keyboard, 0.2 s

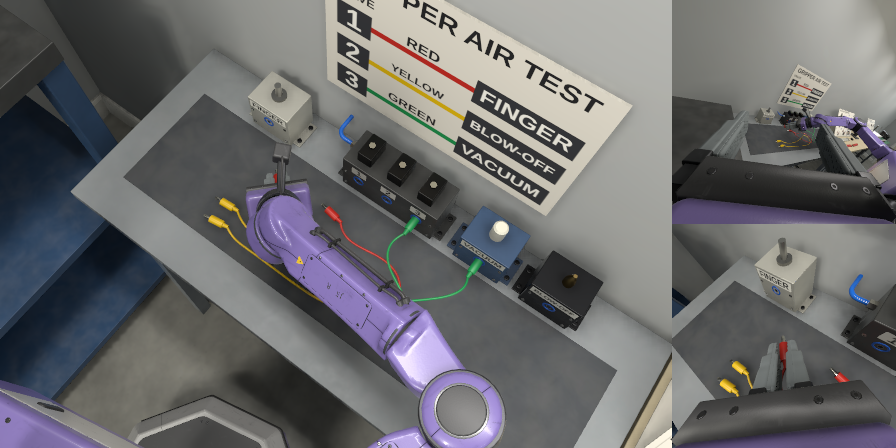R -101 932 458, -11 71 70, 99 0 16, 13. L -633 644 420, 93 7 37, 37 -30 -88, 94. Camera 1010, 0 93 38, 100 0 0

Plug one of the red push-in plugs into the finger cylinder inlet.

R> a13 f1 w12 e8 x13
